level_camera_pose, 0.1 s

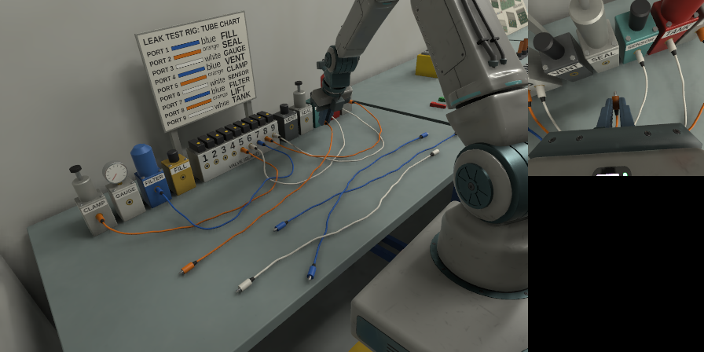R 139 431 1000, -17 91 39, 91 -1 41, 11. Base. Camera 1353, -6 52 85, 99 12 0
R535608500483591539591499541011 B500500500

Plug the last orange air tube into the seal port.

R532610507475590535582500558000
